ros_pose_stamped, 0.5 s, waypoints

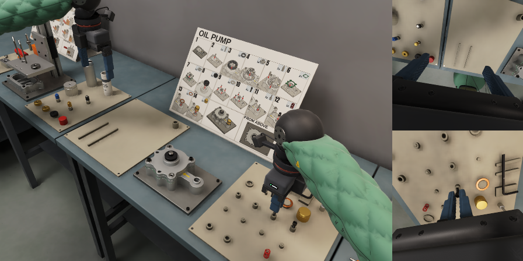R 721 -249 839, 0 0 -100, 100 0 0, 9. L 698 360 983, -1 0 -100, 0 -100 0, 110. Base. Camera 251 -380 1388, 62 50 -61, 64 -77 3
right_pose: {position: {x: 0.7206, y: -0.2493, z: 0.8392}, orientation: {x: -0.709, y: -0.706, z: 0.000, w: 0.000}}
right_gripper: {position: 0.0090}
left_pose: {position: {x: 0.6985, y: 0.3604, z: 0.9827}, orientation: {x: -1.000, y: -0.001, z: 0.003, w: 0.002}}
left_gripper: {position: 0.1099}
base: {forward: 0.0000, left: 0.0000, turn_left: 0.000}

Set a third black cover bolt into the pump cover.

right_pose: {position: {x: 0.7203, y: -0.2450, z: 0.8699}, orientation: {x: -0.709, y: -0.706, z: 0.000, w: 0.000}}
right_gripper: {position: 0.0066}
left_pose: {position: {x: 0.6984, y: 0.3604, z: 0.9828}, orientation: {x: -1.000, y: -0.001, z: 0.003, w: 0.001}}
